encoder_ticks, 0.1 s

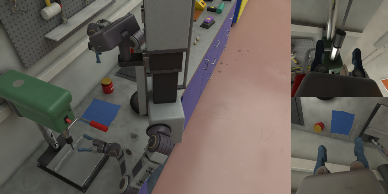R joints 169 2 -38 86 -39 -81 0, 344 -375 1408, 0 0 -100, 0 100 0, 72. L joints 39 27 85 106 -74 24 -159, 447 54 1156, 96 -24 16, 24 97 0, 72. Torso joints 671. Base. Camera 106 796 2245, -2 -70 -72, -100 6 -4
3966,2074,1614,3031,1610,1122,2052,72,2496,2350,3020,3251,1211,2325,242,72,671,0,0,2048

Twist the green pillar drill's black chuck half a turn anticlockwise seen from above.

3966,2072,1613,3032,1610,1123,2052,72,2499,2361,3015,3259,1217,2320,249,72,671,0,0,2048
